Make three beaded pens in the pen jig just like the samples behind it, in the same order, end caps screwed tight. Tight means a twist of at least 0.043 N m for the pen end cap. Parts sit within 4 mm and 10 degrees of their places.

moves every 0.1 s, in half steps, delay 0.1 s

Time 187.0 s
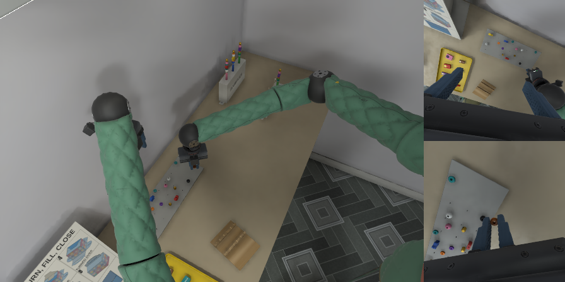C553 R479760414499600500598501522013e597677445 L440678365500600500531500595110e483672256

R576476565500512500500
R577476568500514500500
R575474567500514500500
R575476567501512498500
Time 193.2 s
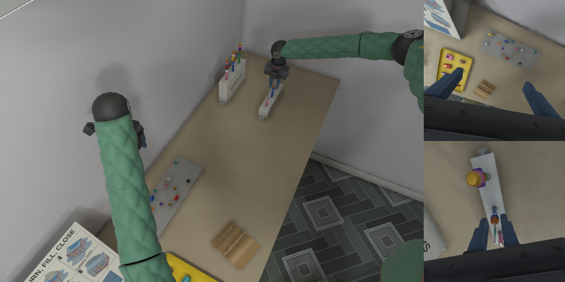C553 R571753529500600500589500455023e665647457 L440678366500600500531500595110e483672256

R502478496
R502460496
R502432496
R502414492
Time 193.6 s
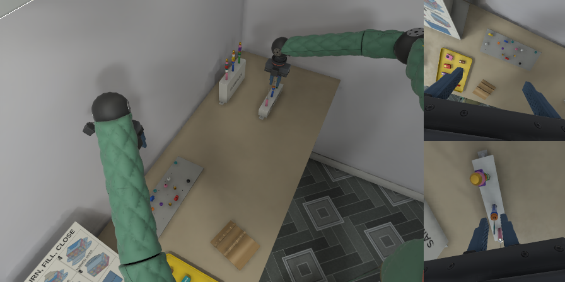C553 R571748529500600500589500455023e666645457 L441678366500600500531500595110e483672256

R512424465
R516450432
R508474409
R491494398
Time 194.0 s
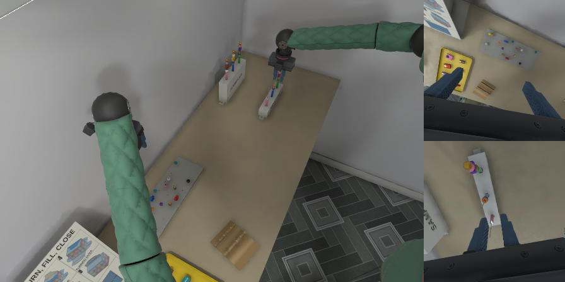C553 R573734519500600501589500455023e675638456 L441678365500600500531500595110e483672256

R471504396
R454508403
R442512408
R437512414
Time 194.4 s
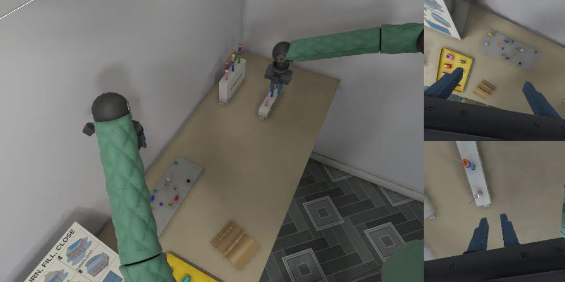C553 R565736498500600501589500455023e678635455 L440678365500600500531500595110e483672256

R431512416
R429514421
R427514425
R423514423e422544511
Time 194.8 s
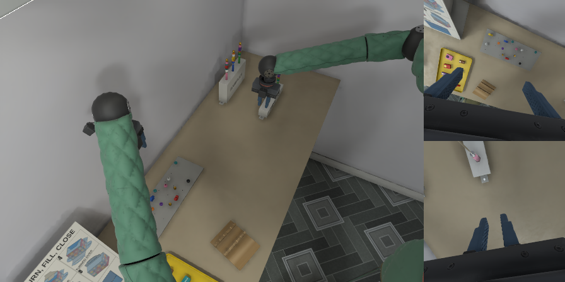C553 R550740481500600501589500455023e670642457 L441678366500600500531500595110e483672256

R426514427
R421512426499500502503
R425514424
R429512426
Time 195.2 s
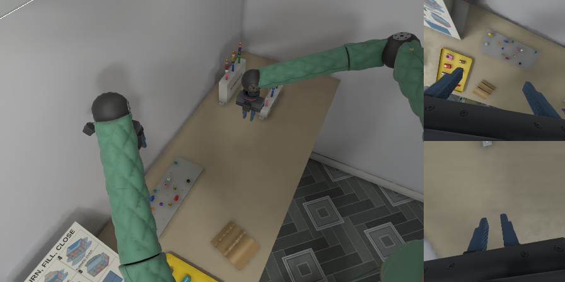C553 R533744465500600500589500455023e656649458 L440678365500600500531500595110e483672256

R425512424
R424510426502500501503
R426512427502500501503
R423514423500498500496
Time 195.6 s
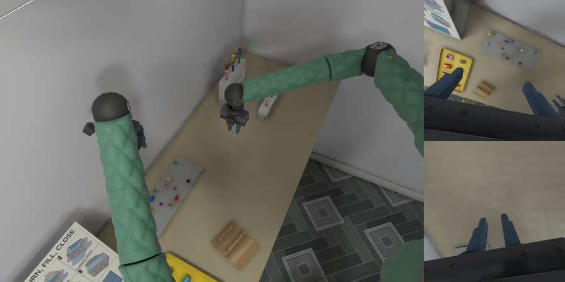C553 R516747449500600501589501455026e641658458 L440678365500600500531500595110e483672256

R423512427e405540483
R421512426e402538480
R425512428e402538475
R427514425
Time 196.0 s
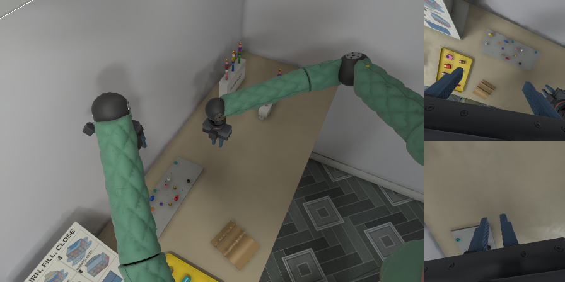C553 R499751433500600500590500456022e623666455 L440678365500600500531500595110e483672256

R426512427
R426512427
R425512428
R422512425
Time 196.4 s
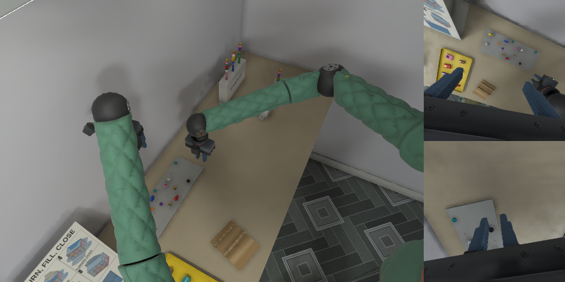C553 R482755417500600500590500456022e605673449 L440678365500600500531500595110e483672256

R424514426e402530450
R425514428501500503503e404528447
R424512426e404528442
R424512426e404524438
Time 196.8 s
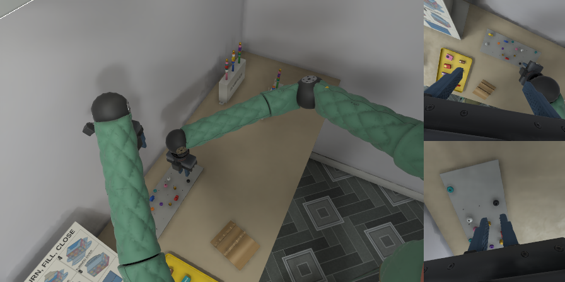C553 R464759401500600500590500456025e587679440 L440678365500600500531500595110e483672256

R428512427500500500496e409526433
R429512426e410526427
R426512427
R425512428
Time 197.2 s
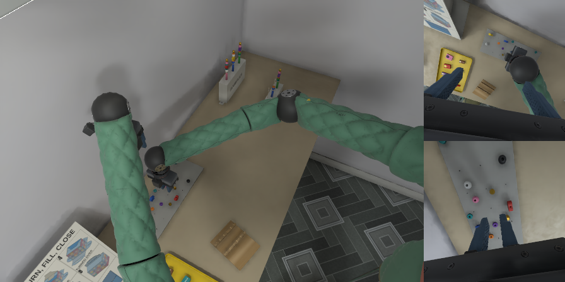C553 R448762385500600500590500456021e568683427 L440678365500600500531500595110e483672256

R426512427
R426512427
R430514431
R435518436e423508402
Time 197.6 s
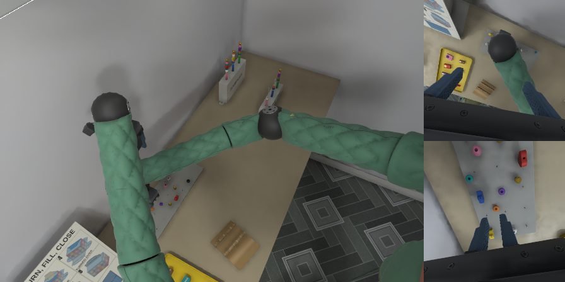C553 R431766370500600500590500456021e552686411 L440678365500600500531500595110e483672256

R455522456
R477522474
R494514490
hold
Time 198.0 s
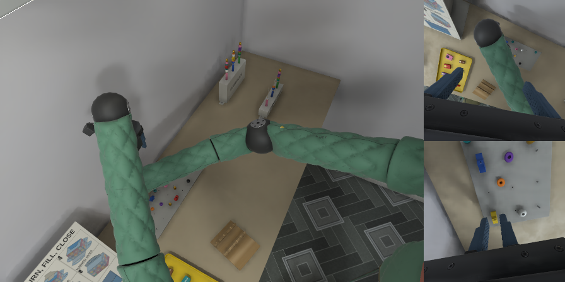C553 R422772362500600500590500456021e542688398 L440678365500600500531500595110e483672257

hold
hold
R500506496
R501514494
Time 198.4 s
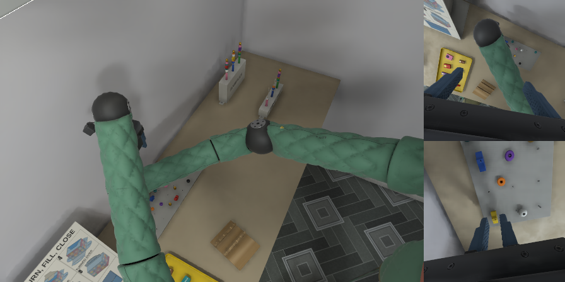C553 R422772362500600500590500456021e541688397 L441678366500600500531500595110e483672257

R503518495
R502514496
R501508498
R501502498
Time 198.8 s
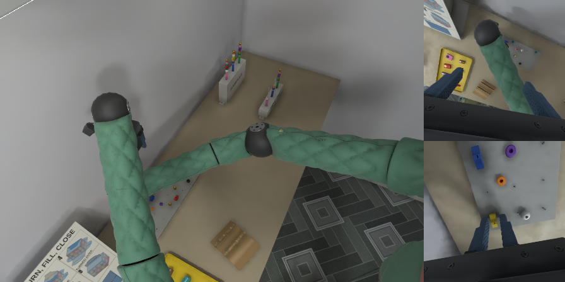C553 R422776361500600500590500456021e541690396 L440678365500600500531500595110e483672257

hold
hold
R502496496502500501487
hold
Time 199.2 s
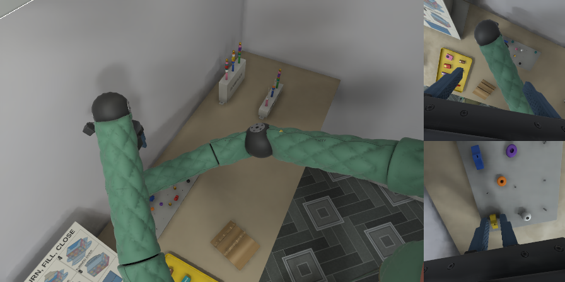C553 R422777361500600500590500456021e541690395 L441678365500600500531500595110e483672257

R501496498500500500500
hold
hold
hold
R503484499
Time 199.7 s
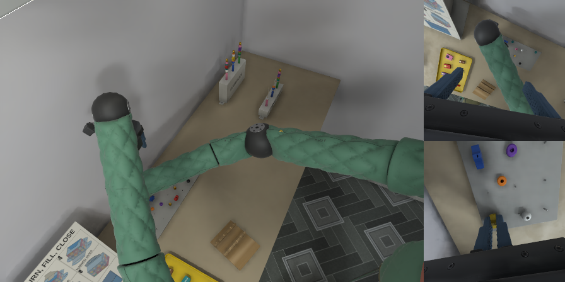C553 R422777361500600500590501456009e541690395 L440678365500600500531500595110e483672257

R503462499
R501448498
R502452496
R502464496
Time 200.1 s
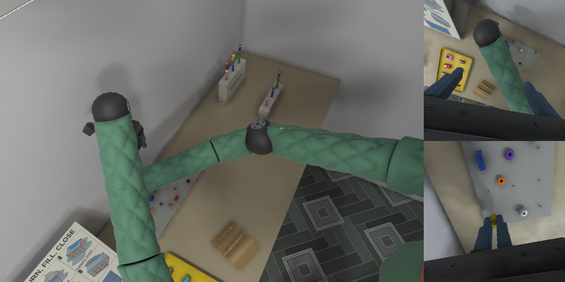C553 R422771361499600500590501456009e542688397 L440678366500600500531500595110e483672257

hold
hold
hold
hold
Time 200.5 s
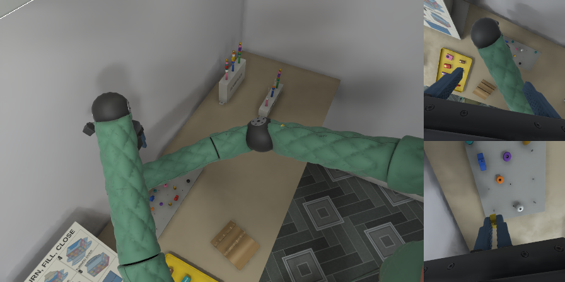C553 R422766361499600500590501456009e542687399 L441678365500600500531500595110e483672257

hold
R519490515
R539486537e519496528
R559486559
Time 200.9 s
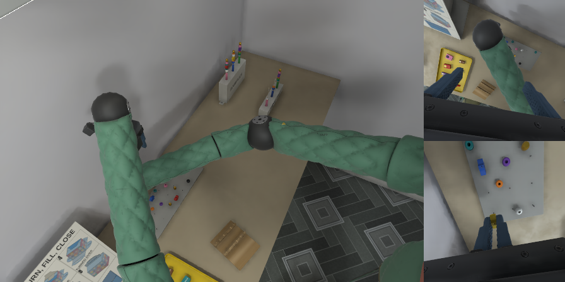C553 R424766364500600500590501456009e543686401 L440678365500600500531500595110e483672257

R572484570
R577480573
R575478572
R575480576e559488556
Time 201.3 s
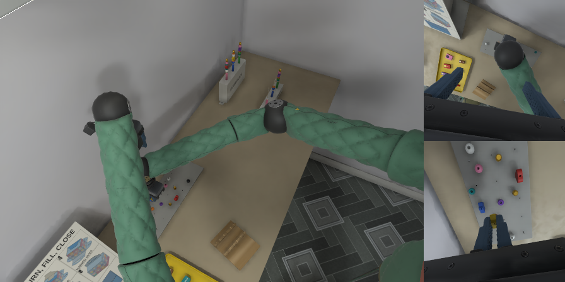C553 R440762379499600500590501456009e557685417 L441678366500600500531500595110e483672257

R572480573
R577478577
R575478572
R576480574
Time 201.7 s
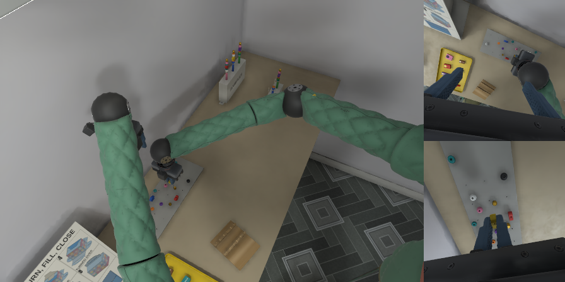C553 R456759396499600500590501456009e574681432 L440678365500600500531500595110e483672256

R578480575e564482541
R576480574
R574478573
R577480573
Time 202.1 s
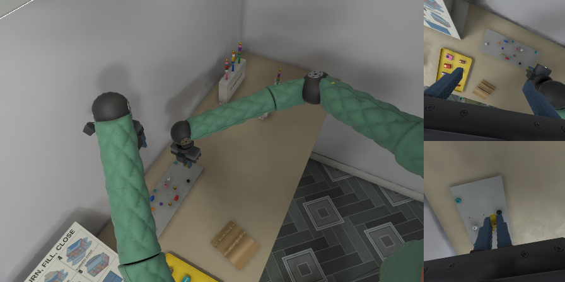C553 R472755413499600500590501456009e592676443 L441678366500600500531500595110e483672256

R576478574500498500500
R578480575
R578480575e562474524
R575480576
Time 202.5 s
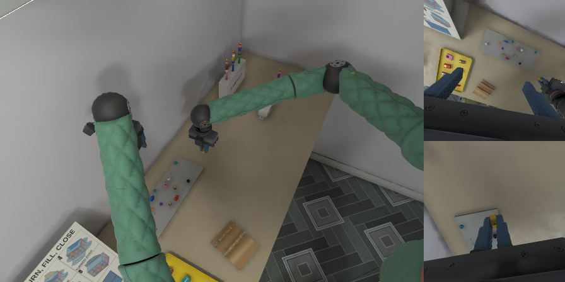C553 R489751430499600500590501457009e610671451 L441678366500600500531500595110e483672256

R575478576
R578480575
R575478572
R575480572
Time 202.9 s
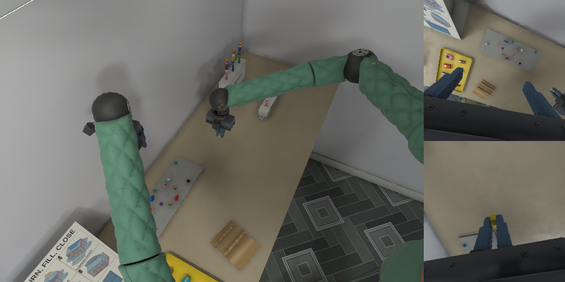C553 R506747447499600500590501457009e628663456 L441678366500600500531500595110e483672256

R576480574
R579478578e549472506
R576478574e546472504
R575478572e542478502
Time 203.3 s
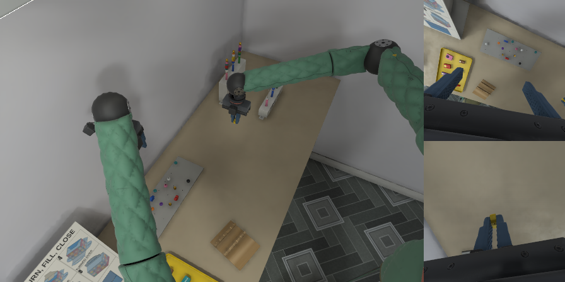C553 R522743465499600500590501457009e644656458 L441678366500600500531500595110e483672256

R575480572501500498500e543480500
R576478574
R573478575
R572478573
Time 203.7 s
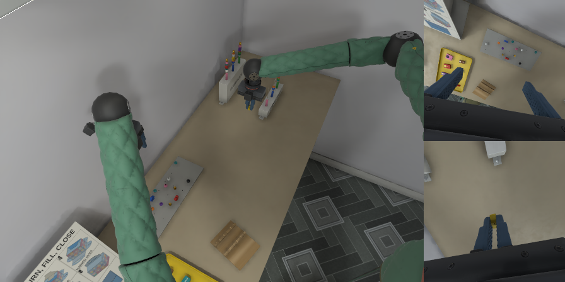C553 R539740481500600500590500457009e658648458 L441678366500600500531500595110e483672256

R576480574
R577480573
R575478572
R574478573
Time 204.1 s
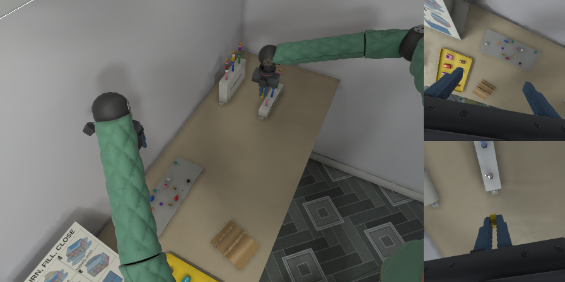C553 R555736498500600500590500457009e669642457 L441678366500600500531500595110e483672256

R571480574
R559484581
R541490585
R521498572
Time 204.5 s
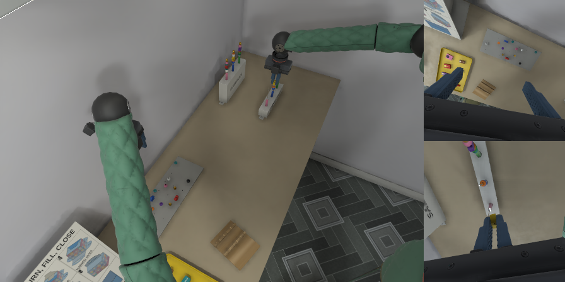C553 R569733516500600500590501457009e675638456 L441678365500600500531500595110e483672256

R501502548
R496498525
R499496506
hold
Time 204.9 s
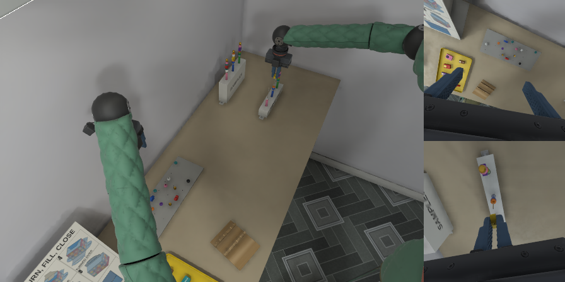C553 R569734526500600500590500457009e671641456 L440678366500600500531500595110e483672256

hold
hold
hold
hold
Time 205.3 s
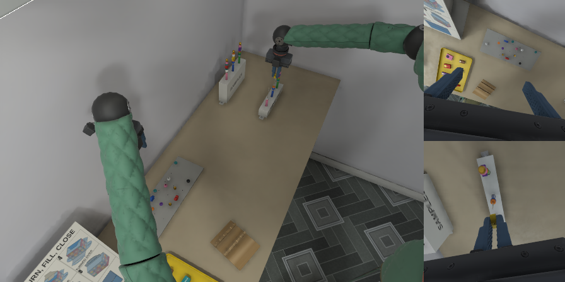C553 R570734526500600500590500457009e671640456 L441678365500600500531500595110e483672256

hold
R507506508
R513514518
R513512514
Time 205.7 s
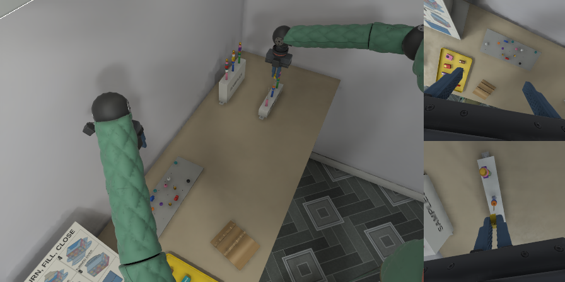C553 R570735528500600500590500457009e671641456 L440678365500600500531500595110e483672256

hold
hold
hold
hold
hold
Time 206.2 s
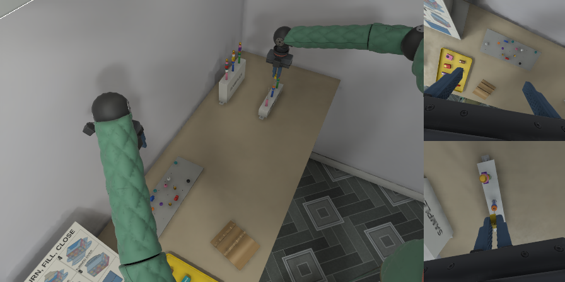C553 R571737529500600500590500457009e670642457 L441678365500600500531500595110e483672256

R501496498
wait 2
R502498496
R500500496
R498502495
R498504495
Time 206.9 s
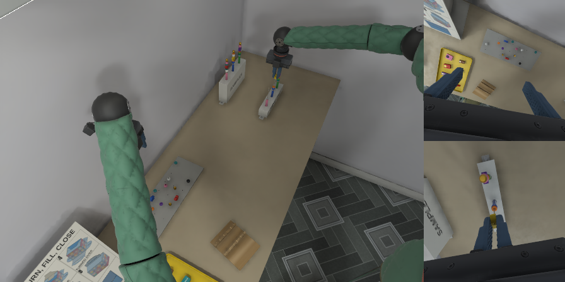C553 R571737529500600500590500457009e670642457 L441678366500600500531500595110e483672256

R500504496
R502504496
R502512496
R501522498
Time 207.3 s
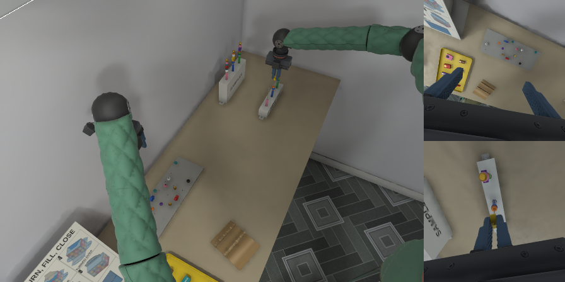C553 R571739529500600500590500456009e670642457 L440678366500600500531500595110e483672256

R501532498
R502536496
R502532496e467522503
R502520496
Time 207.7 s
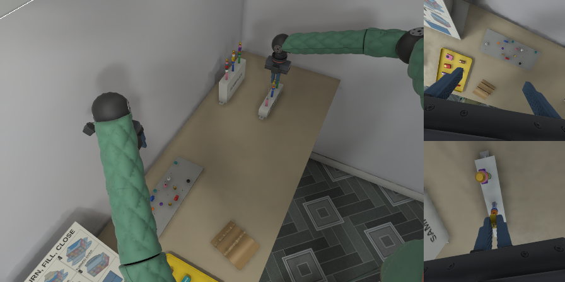C553 R571747528500600500590500457009e667645457 L441678365500600500531500595110e483672256

R502506496
hold
hold
hold
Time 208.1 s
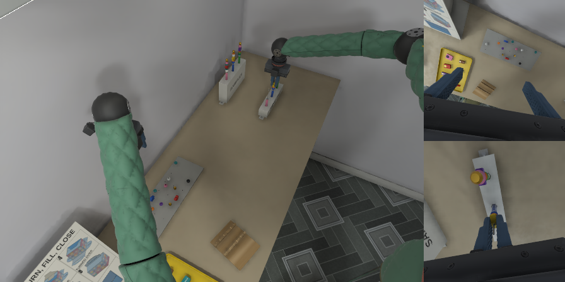C553 R571750528500600500590500457009e666645457 L441678365500600500531500595110e483672256

R501496498500498500510
hold
hold
hold
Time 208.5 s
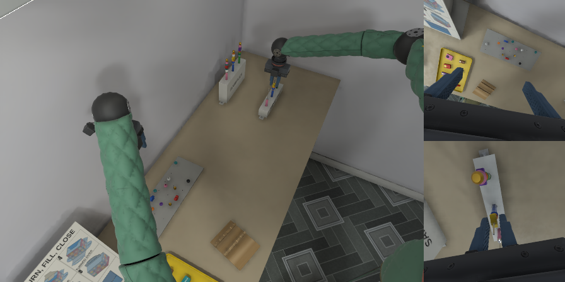C553 R571750529500600500590500457019e666645457 L440678366500600500531500595110e483672256

R502492496
R502480496
R502460496
R502434496
R504420488
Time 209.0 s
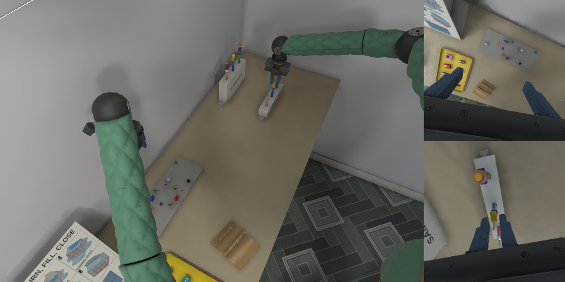C553 R571746528500600500590500457019e667644457 L441678366500600500531500595110e483672256

R509438453
R515468417
R505490401
R488500399499502502504
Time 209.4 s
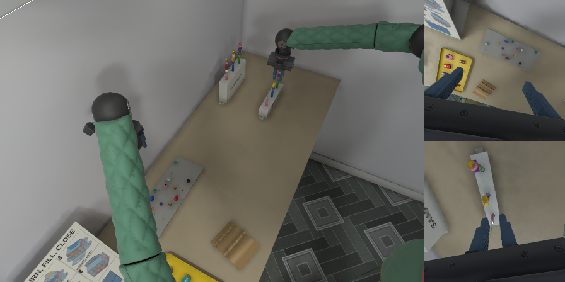C553 R572735519500600501590501457019e676637455 L441678365500600500531500595110e483672256

R463508403
R444514409498500499500
R432518416498500499497
R428518423
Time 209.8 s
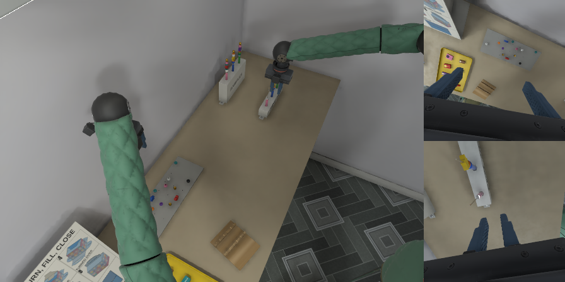C553 R565736498499600501590501457023e677636455 L441678365500600500531500595110e483672256

R425516428
R426514431
R425516433e422544511
R419518434
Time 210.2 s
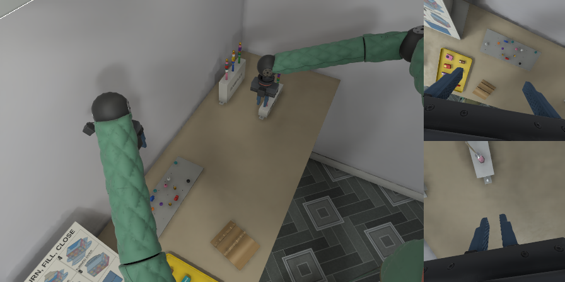C553 R549741483500600500590501456020e668644457 L440678366500600500531500595110e483672256

R417514438500500500505
R418518436
R422518438
R421518435502500501497
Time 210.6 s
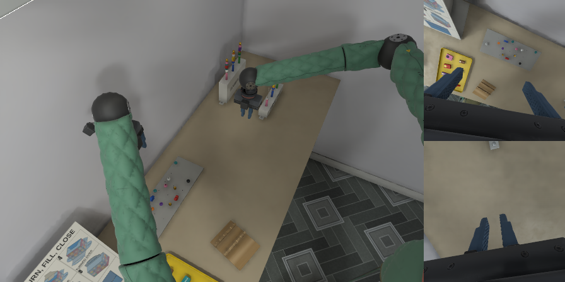C553 R531745470500600500590500456026e652652458 L440678365500600500531500595110e483672256

R419518434
R419518434
R419518434
R420518437e401542481
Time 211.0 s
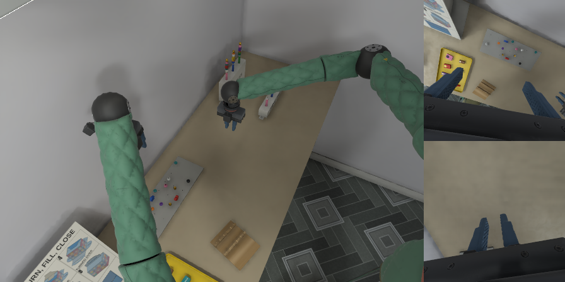C553 R513750456500600501590500456023e636661457 L440678365500600500531500595110e483672256

R420518437e403538478
R418516436
R422518438500500500504
R422516438
